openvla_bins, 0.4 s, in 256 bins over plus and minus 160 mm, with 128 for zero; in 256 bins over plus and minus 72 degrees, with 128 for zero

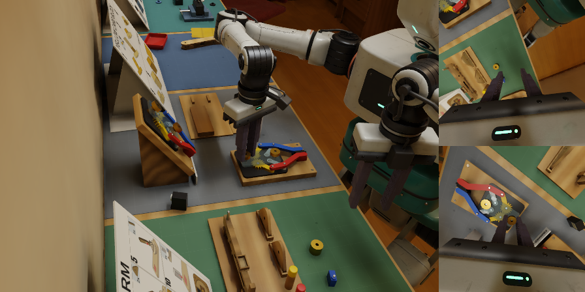R 67 18 995, -4 77 64, -78 37 -50, 24. L 286 105 747, -4 77 64, 100 6 -1, 50. Base. Camera 700, 5 -77 -64

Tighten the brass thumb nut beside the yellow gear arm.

128 128 128 128 128 128 80 128 128 128 128 128 128 99 128 128 128
